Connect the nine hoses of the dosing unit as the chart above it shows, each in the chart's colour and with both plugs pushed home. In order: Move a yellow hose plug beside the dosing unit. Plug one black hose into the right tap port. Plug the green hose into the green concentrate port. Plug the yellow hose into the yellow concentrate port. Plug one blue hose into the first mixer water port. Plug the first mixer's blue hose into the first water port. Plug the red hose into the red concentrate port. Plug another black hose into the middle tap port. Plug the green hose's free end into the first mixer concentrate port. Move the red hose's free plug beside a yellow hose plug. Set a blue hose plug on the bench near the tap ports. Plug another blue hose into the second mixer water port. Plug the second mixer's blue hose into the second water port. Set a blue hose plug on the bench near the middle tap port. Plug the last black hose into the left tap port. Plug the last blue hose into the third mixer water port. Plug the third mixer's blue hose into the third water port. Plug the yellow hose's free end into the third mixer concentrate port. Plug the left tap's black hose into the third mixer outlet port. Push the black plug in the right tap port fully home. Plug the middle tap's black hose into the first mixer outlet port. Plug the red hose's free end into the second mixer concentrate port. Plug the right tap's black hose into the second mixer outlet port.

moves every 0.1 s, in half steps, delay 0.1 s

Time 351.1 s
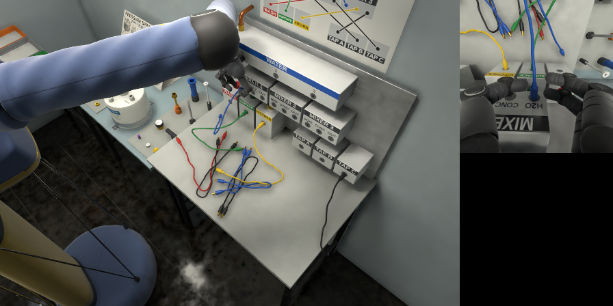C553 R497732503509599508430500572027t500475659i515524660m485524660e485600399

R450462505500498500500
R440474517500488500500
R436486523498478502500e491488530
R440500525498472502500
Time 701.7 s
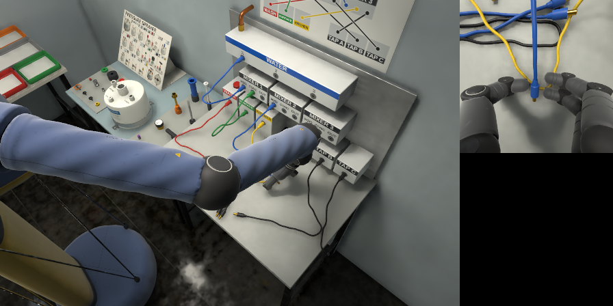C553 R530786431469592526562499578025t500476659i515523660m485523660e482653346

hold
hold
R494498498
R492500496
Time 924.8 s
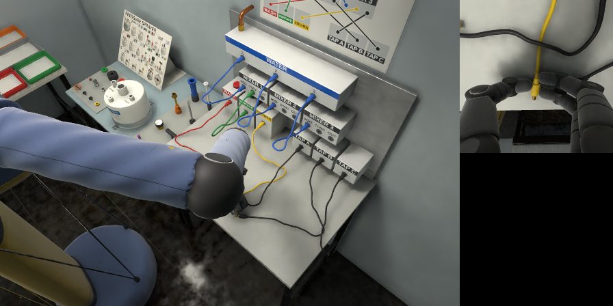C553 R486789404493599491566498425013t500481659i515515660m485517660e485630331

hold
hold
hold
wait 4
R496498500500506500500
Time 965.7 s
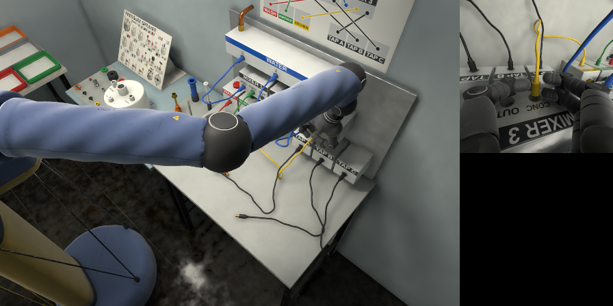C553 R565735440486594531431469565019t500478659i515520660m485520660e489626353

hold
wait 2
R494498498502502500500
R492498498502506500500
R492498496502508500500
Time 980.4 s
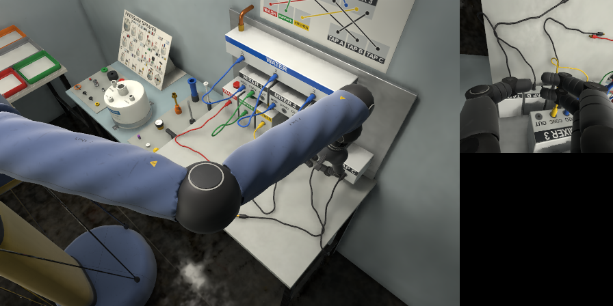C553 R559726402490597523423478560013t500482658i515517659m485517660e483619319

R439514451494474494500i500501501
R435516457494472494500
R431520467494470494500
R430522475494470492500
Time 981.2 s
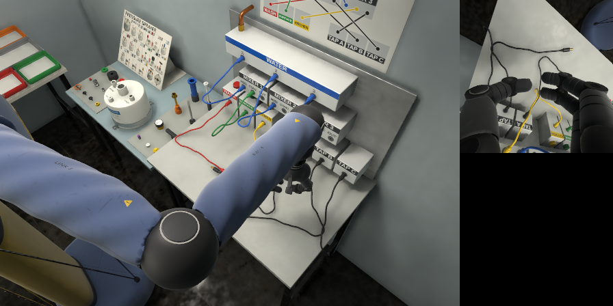C553 R532736389495599511403492523014t500481659i515518660m485518660e474619298

R430526511498468492500
R430524513500466492500
R430524513500466492500
R432526511500468492500
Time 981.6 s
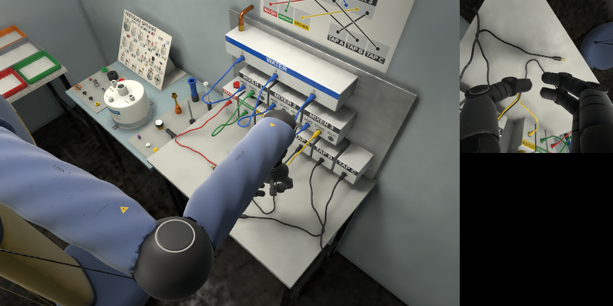C553 R518743391498600509400498498014t500481659i515518660m485518660e472619294

R432528515500468494500
R434530521502466494500
R437532529502466492500
R441532535502468492500
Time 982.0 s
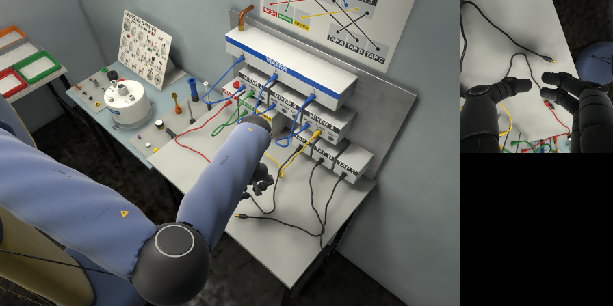C553 R505750394501600509403504474014t500481659i515518660m485518660e471622293

R445534543504470492500e510514522
R449536549504472494500
R453532553504476494500
R457532557504476494500
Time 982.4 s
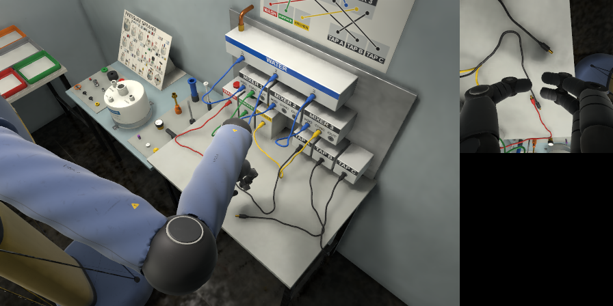C553 R494757404505599511412509454014t500481659i515518660m485518660e473625297

R459532559504476494500
R459532559506478494500
R457534557506478494500
R457534557506478494500e513524542
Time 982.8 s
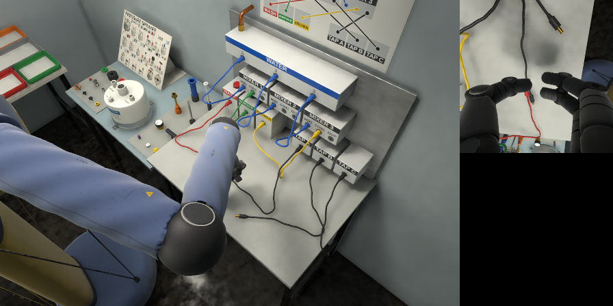C553 R486765416506599515421514440014t500481659i515518660m485518660e477630306

R461532557504478494500
R465532561504480496500
R467538563504482496500
R471536563506486496500
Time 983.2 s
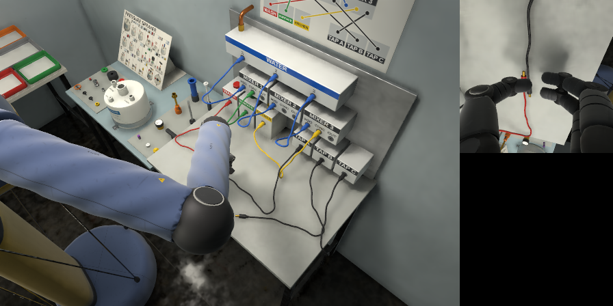C553 R478773429507598519432518429014t500481659i515518660m485518660e480636316

R475530555504490498500
R483522544502492498500
R487516534502494498500
R488512524
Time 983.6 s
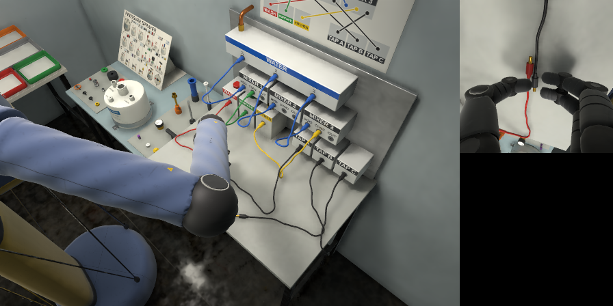C553 R474780440507597521438521424014t500481659i515518660m485518660e482642327

R494504512502498500500
hold
hold
R496498500
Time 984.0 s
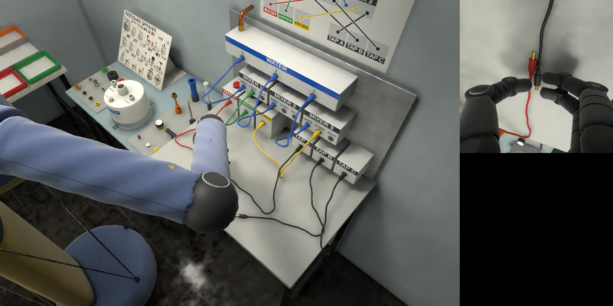C553 R474781442507597522439522424014t500481659i515518660m485518660e482644329

hold
hold
R500496502
R500498502
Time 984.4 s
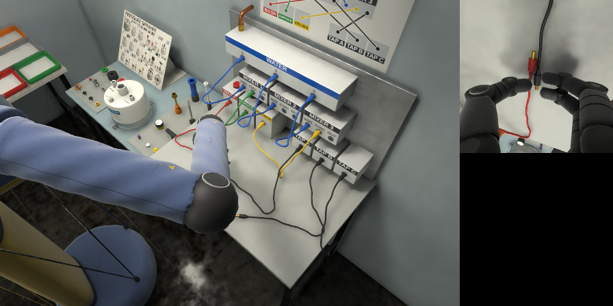C553 R473781443507597522439522424014t500481659i515518660m485518660e482644329

hold
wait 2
R498500500
R496506502
R494512504498500500500
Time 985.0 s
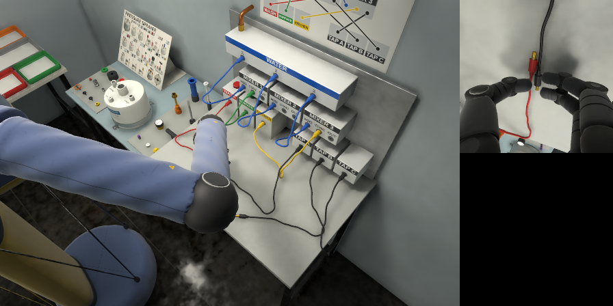C553 R474782443507597522439522424014t500481659i515518660m485518660e482644329

R494516504498500502500
R496514504e500504512
R496508504
R496502502
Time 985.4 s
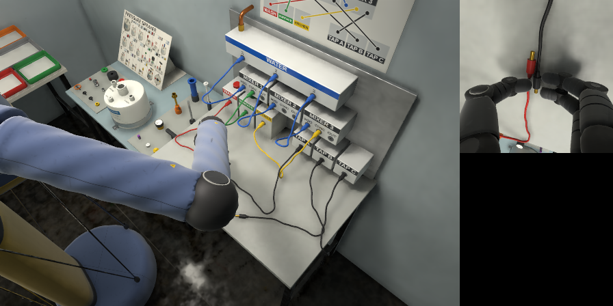C553 R473785443506598521439520423014t500481659i515518660m485518660e482646332

hold
hold
hold
R498498502
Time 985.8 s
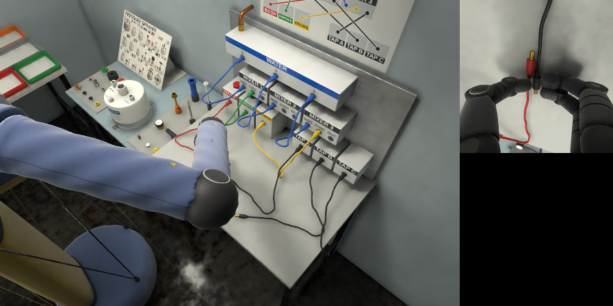C553 R473786444506598521439520423014t500481659i515518660m485518660e482646332

R498502502
R498506502
R498506502498500500500
R498506500
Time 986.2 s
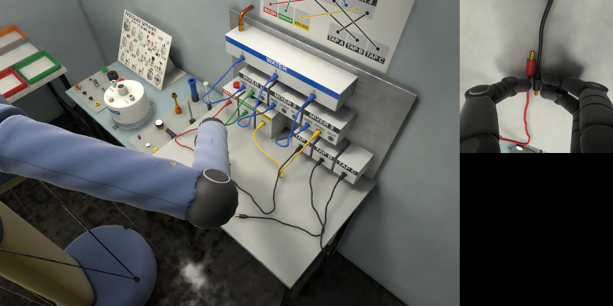C553 R473787444506598521439520423014t500481659i515518660m485518660e482647333

R498506500
R498496500
hold
hold
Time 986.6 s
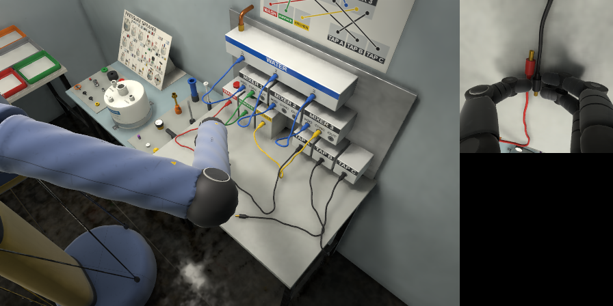C553 R473788444506598521439520423014t500481658i515518660m485518660e482647334

hold
hold
hold
Rt500502500i500498500m500498500
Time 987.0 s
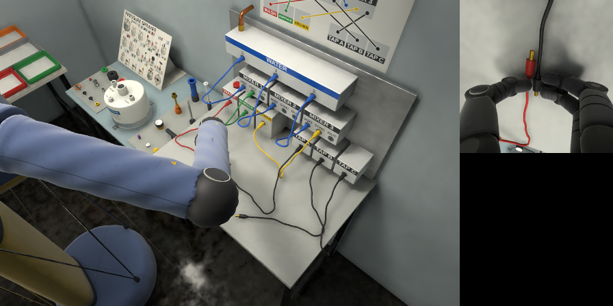C553 R473788444506598521439520423014t500481659i515518660m485518660e482647334

Rt500505500i500495500m500494500
Ri500495500
Rt500504500i500494500m500494500
Rt500500499i500499499m500499499
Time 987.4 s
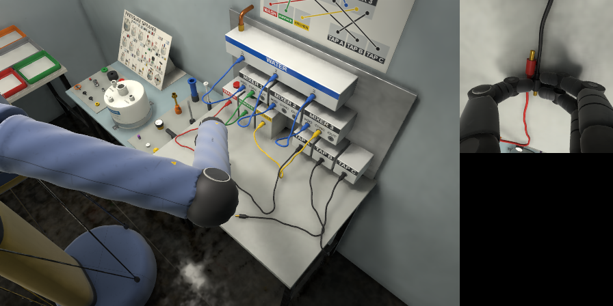C553 R473787444506598521439520423008t500484659i515515661m485514661e482647334

Rt500502498i500498498m500497498
hold
Rt500504498i500497498m500497498
hold
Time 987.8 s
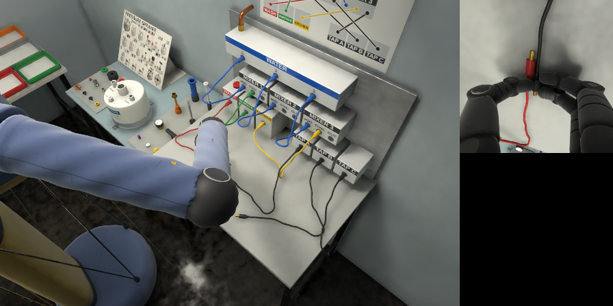C553 R473788444506598521439520423008t500483659i515514660m485514661e482647334

hold
R496494498
R492490494500498502500
R488490488498498502500
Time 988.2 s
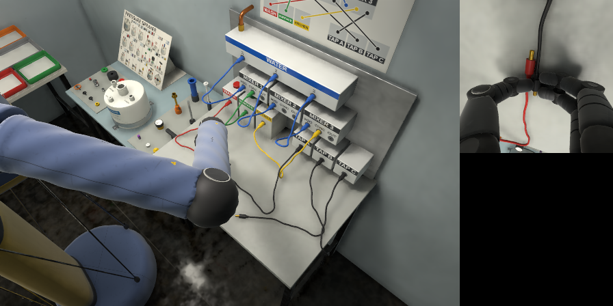C553 R473787444506598521439520423008t500484659i515514660m485514661e482647334

R486494482496498504500
R484496480494498506500
R486498480494496506500
R486498480494496506500
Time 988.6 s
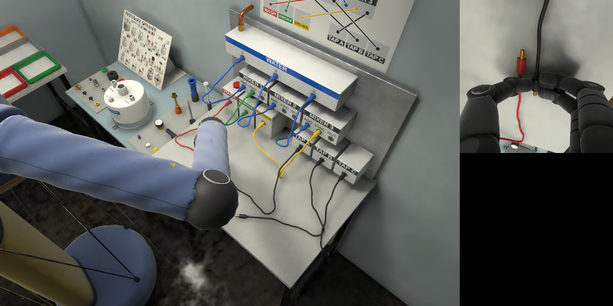C553 R470787440502598518440515422008t500484659i515514660m485514661e482646332

R486498478494496506500
R484498478492496504500
R484500480492496506500
R486502480492496506500
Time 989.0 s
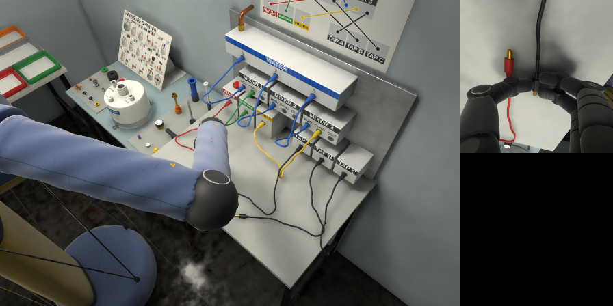C553 R468787435498599513442509419008t500484659i515514660m485514661e482645331

R488502480494496506500
R488500484494498504500
R490500488496498504500
R494498494
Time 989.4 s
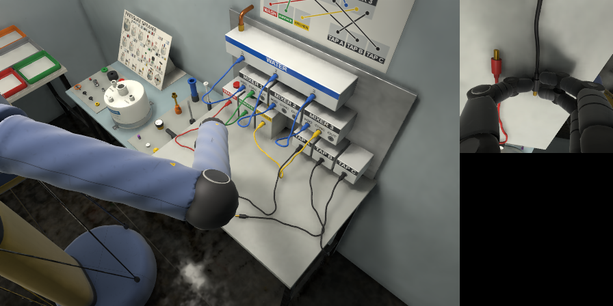C553 R465788431493599509443504418008t500484659i515514660m485514660e482645332

hold
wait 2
Rt500502499i500499500m500498500
Rt500499500i500499500m500499500
Rt500498500i500502500m500502500
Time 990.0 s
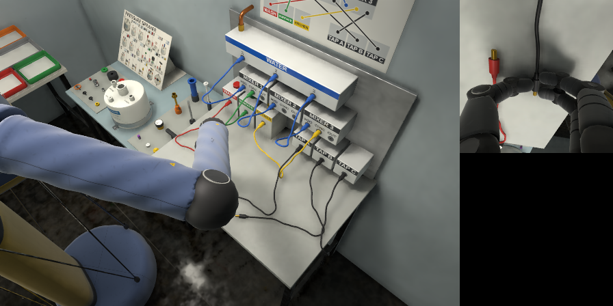C553 R465788431492599509444503417008t500483659i515514660m485514660e482645331

Rt500497500i500503500m500503500
Rt500496500i500505500m500505500
Rt500495500i500507500m500507500
hold
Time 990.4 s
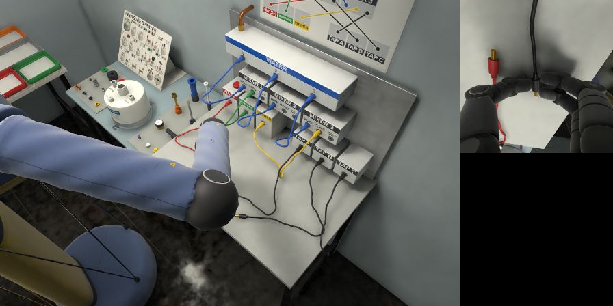C553 R465788431492599509444503417013t500481659i515516660m485516661e482645332

hold
hold
hold
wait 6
R498498500498498500500
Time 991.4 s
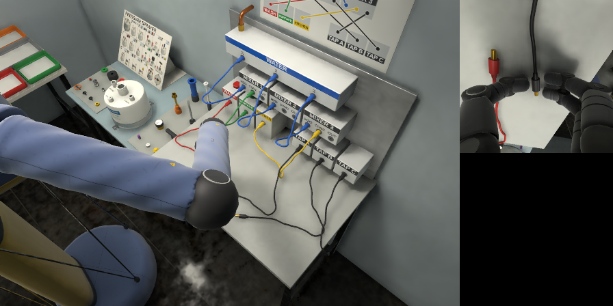C553 R465788431492599509444503417022t500477659i515522660m485522661e482645332

R502500500496494500500
R504502502496490502500
R504504500498492502500
R502506498498496500500
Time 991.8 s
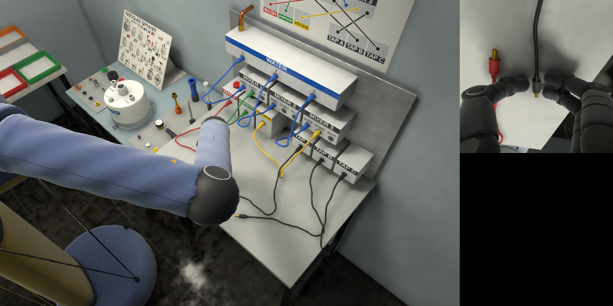C553 R466788431491599506448501415022t500477659i515522660m485522661e482645334

R498506498
R498506500
R498496500
hold
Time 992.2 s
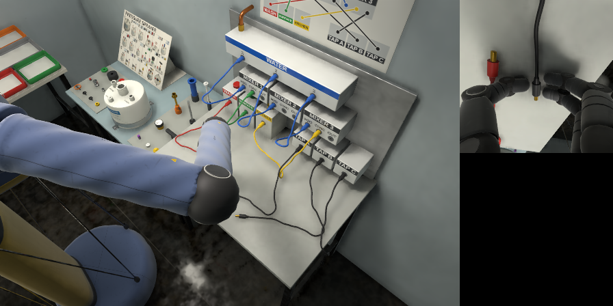C553 R466790430491599505449500414022t500477659i515521659m485522661e482646335

hold
hold
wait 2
Rt500506500i500495501m500494500
hold
